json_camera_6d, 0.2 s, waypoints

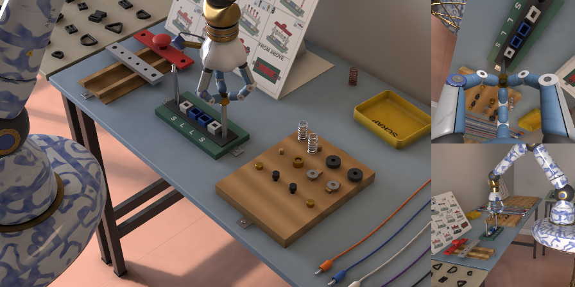R 17 -92 1381, 3 75 66, 75 -45 48, 17, tips 0 -17 132, 14 8 132, -14 8 132. Base. Camera 988, -5 -74 -67
{"arm": {"position": [0.017, -0.092, 1.381], "rotation": [-0.658, -0.484, 0.577, 0.752, -0.449, 0.482], "gripper": 0.017, "thumb": [0.000, -0.017, 0.132], "index": [0.014, 0.008, 0.132], "middle": [-0.014, 0.008, 0.132]}, "base": [0.000, 0.000, 0.000]}

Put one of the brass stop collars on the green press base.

{"arm": {"position": [0.017, -0.088, 1.384], "rotation": [-0.658, -0.484, 0.577, 0.752, -0.450, 0.481], "gripper": 0.002, "thumb": [0.000, -0.013, 0.130], "index": [0.008, 0.005, 0.128], "middle": [-0.009, 0.006, 0.129]}, "base": [0.000, 0.000, 0.000]}
